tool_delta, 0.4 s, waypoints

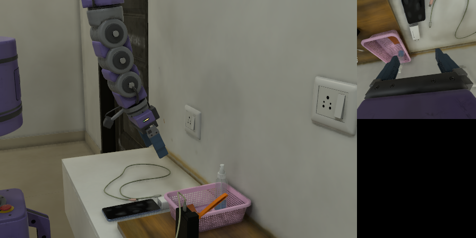R -61 395 1128, 38 91 17, -41 0 91, 94. Base. Camera 592, 0 27 96, 100 -1 0

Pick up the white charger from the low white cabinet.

R533500609500500500470 B500500500
